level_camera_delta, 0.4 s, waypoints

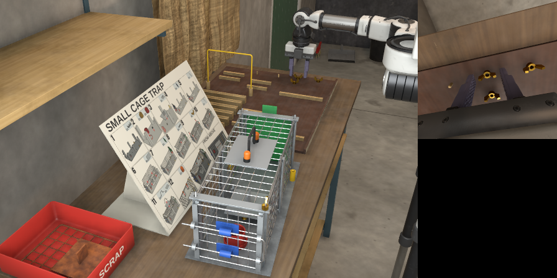R 339 700 1678, 0 100 1, 92 0 -39, 46. Base. Camera 732, -1 51 86, 100 2 0

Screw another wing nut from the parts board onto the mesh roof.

R500501500500500500460 B500500500
